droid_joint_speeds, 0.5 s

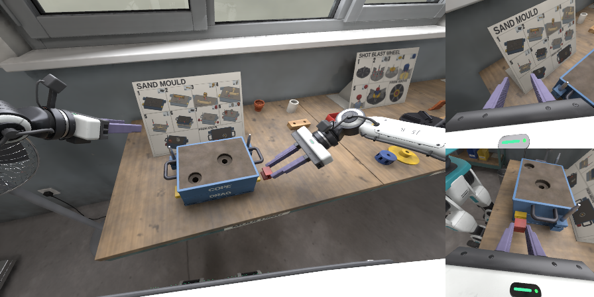R joints 76 68 -94 96 -48 63 -87, 417 -211 74, -9 73 -68, 99 12 0, 32. L joints 44 68 -39 117 -115 55 18, 565 265 190, 69 -33 -64, -42 -91 0, 60. Torso joints 347. Base. Head -6 48. Camera 148 -8 513, 66 -7 -75, -10 -99 0

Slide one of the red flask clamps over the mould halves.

[-0.01, -0.01, -0.01, 0.04, -0.03, -0.05, 0.05, 0.82, 0.00, 0.00, 0.00, 0.00, 0.00, 0.00, 0.00, 0.53, 0.000, 0.000, 0.000, 0.000, 0.00, 0.00]
